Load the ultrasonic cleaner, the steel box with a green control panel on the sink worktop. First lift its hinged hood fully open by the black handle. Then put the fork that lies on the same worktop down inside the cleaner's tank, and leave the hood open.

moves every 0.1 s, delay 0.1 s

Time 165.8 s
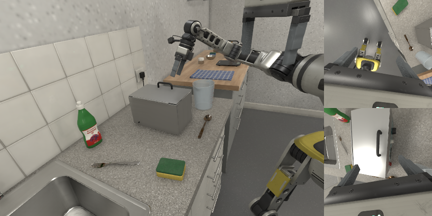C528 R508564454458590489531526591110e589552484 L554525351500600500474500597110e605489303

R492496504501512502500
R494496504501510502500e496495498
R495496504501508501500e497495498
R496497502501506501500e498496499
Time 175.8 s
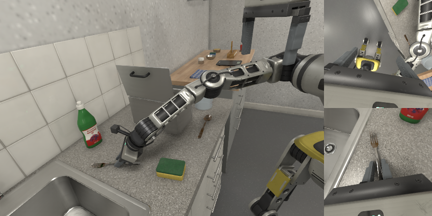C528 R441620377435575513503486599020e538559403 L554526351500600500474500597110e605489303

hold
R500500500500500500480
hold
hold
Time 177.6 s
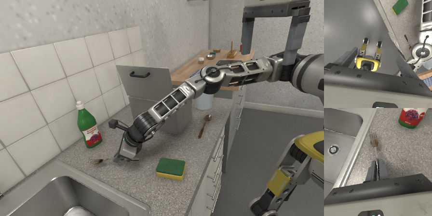C528 R442614375435575513504486599009e538555403 L553526351500600500474500597110e605489303

R510453485499504501500
R513451488499504501500
R516451490499504500500e506466502
R518452496499505500500
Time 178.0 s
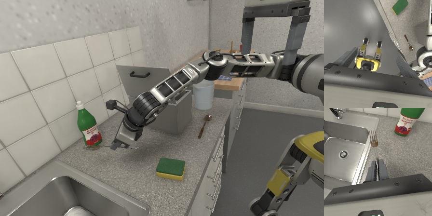C528 R447590368435574516511488599009e539542404 L554526351500600500474500597110e605489303

R520453500499505501500
R522454505499505501500
R524455509499504500500
R525456513499504500500
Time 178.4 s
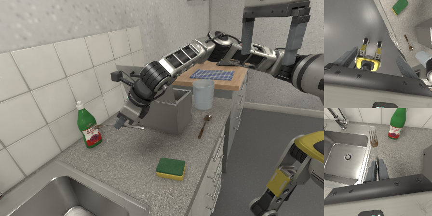C528 R455572369435573519518490598009e542527408 L554526351500600500474500597110e605489303

R526458517499505500500
R527461521499505500500
R527463525499505500500
R527466529499505500500
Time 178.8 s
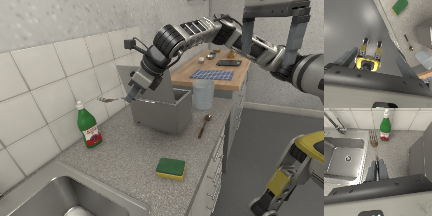C528 R468551377436573523525492597009e548515419 L554526351500600500474500597110e605489303

R527469532499505500500e521481530
R527472535499505500500
R527475538499504500500
R526479541498504500500
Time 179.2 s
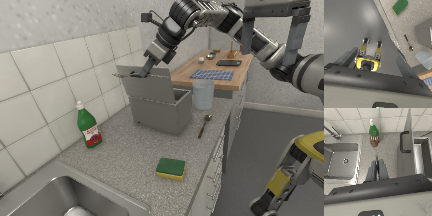C528 R480537391437573526532493595009e557507432 L554526351500600500474500597110e605489303

R525483543498505500500
R524489546499505500500
R522494548499505499500
R518502549499505499500
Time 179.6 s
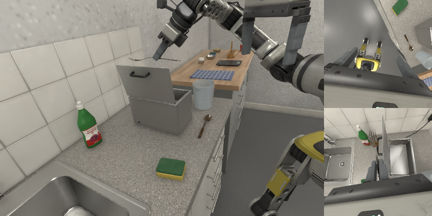C528 R490531408438573528537496593009e566507449 L554526351500600500474500597110e605489303

R515509549499505499500e513526537
R510518548498505499500e511531535
R505527545498505499500
R499534538498505498500e506534524
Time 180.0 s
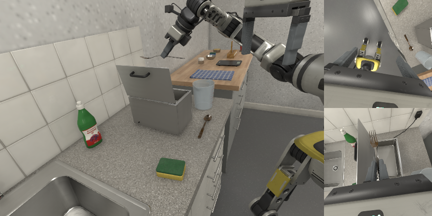C528 R497536432442575531544498590009e573517465 L554526351500600500474500597110e605488303

R494540531498504498500
R490545524498505498500
R487546516498505498500
R486543509
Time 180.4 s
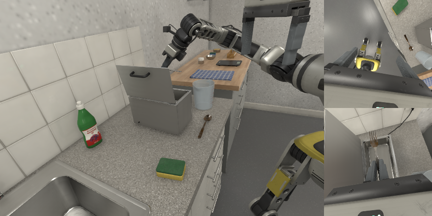C528 R494555445446578532551500586009e575531474 L554526351500600500474500597110e605488303

R486539505499501500500
R490529502499501500500
R494519500
R497509499
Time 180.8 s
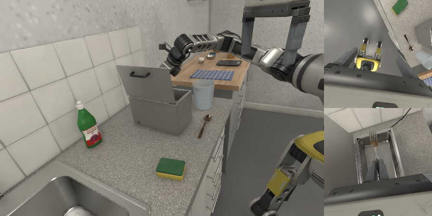C528 R489569447448579532553500585009e573536474 L553526351500600500474500597110e605488303

hold
hold
hold
hold
R500506499
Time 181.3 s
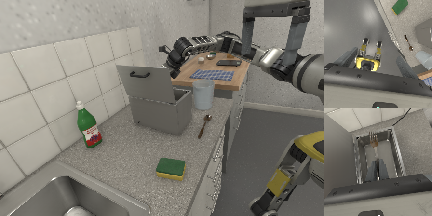C528 R488572447448579532553500585009e572536474 L554526351500600500474500597110e605488303

R500513498501500501500
R500522498
R500529498501499501500
R500532499e499516503
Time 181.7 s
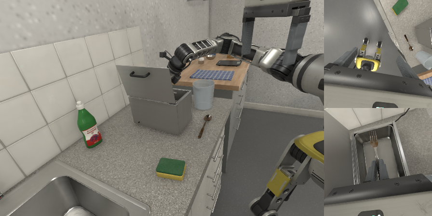C528 R488579446447578533553500585009e572538475 L554526351500600500474500597110e605488303

R500531500500500501500
R500526500
R501519499
R501513500
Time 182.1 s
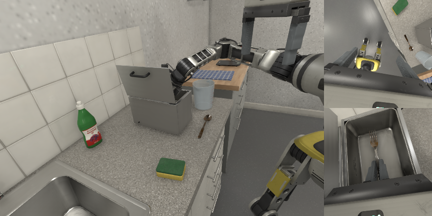C528 R488590446446577533552500585009e572543475 L554526351500600500474500597110e605488303

R500509500
R500506500
R500504500
hold
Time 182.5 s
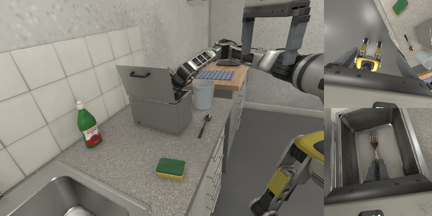C528 R488595446446577533552500585009e571545475 L554526351500600500474500597110e605488303

hold
R500501500500500500515
hold
R500500500
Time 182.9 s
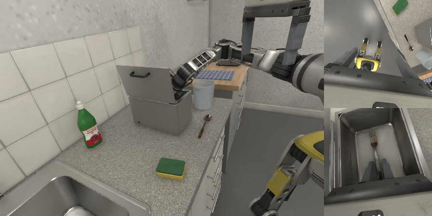C528 R488595446446577533552500585024e571545475 L554526351500600500474500597110e605488303

hold
R500498500
R500491500
R500482500
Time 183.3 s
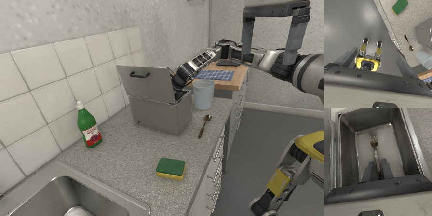C528 R488595446446577533552500585024e571545475 L554526351500600500474500597110e605488303

R501469500
R501459501
R504452501e503487499
R507449502500500500522
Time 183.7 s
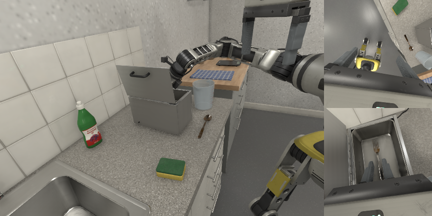C528 R489580446446577533552500585024e572543476 L554526351500600500474500597110e605488303

R514450504
R521454507500500499525
R527461509
R529470509500501500507
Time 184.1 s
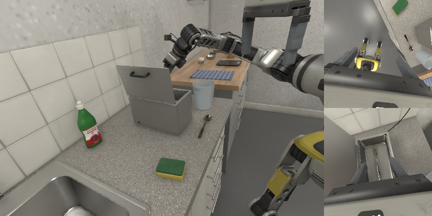C528 R496558448446577533552501585063e575539477 L554525351500600500474500597110e605489303

R524481508
R516489506
R508495503
hold
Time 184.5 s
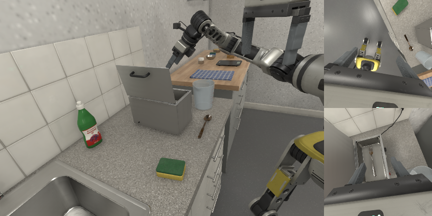C528 R506550451446577533553501585070e580540479 L554526351500600500474500597110e605489303

hold
hold
hold
hold
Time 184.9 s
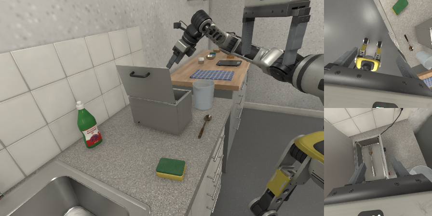C528 R506550451446577533553500585070e580540479 L554526351500600500474500597110e605489303

hold
hold
hold
hold
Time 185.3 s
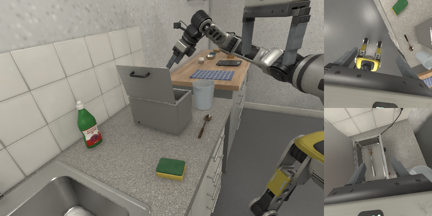C528 R506550451446577533553500585070e580540479 L554526351500600500474500597110e605489303

done
